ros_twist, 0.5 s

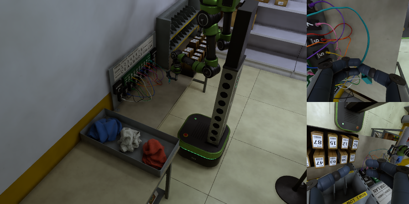R 305 -304 357, 8 50 -86, -28 84 46, 32, tips 0 -25 130, 12 24 131, -12 24 131. L 356 171 169, 45 7 -89, -88 20 -43, 0, tips 0 9 128, 12 -3 129, -12 -1 131. Base. Camera -375 1806 1490, 35 -65 -67, -88 -48 1

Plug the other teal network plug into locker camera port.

right_twist: {linear: {x: 0.062, y: 0.205, z: -0.115}, angular: {x: 0.57, y: 0.03, z: 0.17}}
right_gripper: {position: 0.033}
right_thumb: {thumb_x: 0.000, thumb_y: 0.000, thumb_z: 0.000}
right_index: {index_x: 0.000, index_y: 0.000, index_z: 0.000}
right_middle: {middle_x: 0.000, middle_y: 0.000, middle_z: 0.000}
left_twist: {linear: {x: -0.016, y: -0.113, z: 0.002}, angular: {x: 0.22, y: -0.31, z: -1.24}}
left_gripper: {position: 0.000}
left_thumb: {thumb_x: 0.000, thumb_y: 0.010, thumb_z: 0.010}
left_index: {index_x: 0.000, index_y: -0.011, index_z: 0.006}
left_middle: {middle_x: 0.000, middle_y: -0.007, middle_z: 0.008}
cmd_vel: {linear: {x: 0.000, y: 0.000}, angular: {z: 0.000}}
